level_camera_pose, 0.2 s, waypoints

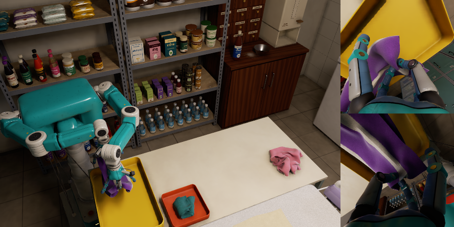R -352 1141 1000, 2 100 1, -42 0 91, 2, tips 0 -6 121, 75 0 122, 0 9 121, -76 0 121. L -269 1140 818, 5 99 -12, 41 -13 -90, 2, tips 0 7 124, 75 0 122, 0 -8 122, -83 0 119. Base. Camera 1307, -1 64 76, 100 2 0
R412785500502600501458500591002t500500500i500500500m500500500r500500500 L433785454505599488541487410002t500500500i500500500m500500500r500500500 B500500500

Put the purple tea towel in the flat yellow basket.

R414786497503600501460500592001t500508495m500488493 L434786451507598483539482410000t500491495m500512494r499500499
